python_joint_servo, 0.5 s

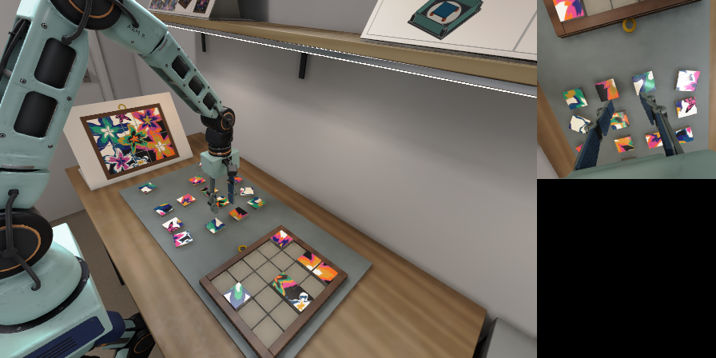R joints -11 29 0 112 0 39 97, 476 82 77, 0 0 -100, -100 -5 0, 58. Torso joints 330. Base. Camera 127 -456 598, 59 58 -56, 73 -69 6
arm.servo_j([-0.187, 0.501, -0.006, 1.949, 0.005, 0.688, 1.696])
arm.gripper.move(0.058)
torso.move(0.330)
base.move(0.000, 0.000, 0.000)

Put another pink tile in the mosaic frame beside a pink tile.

arm.servo_j([-0.439, 0.525, 0.046, 1.944, -0.032, 0.676, 1.992])
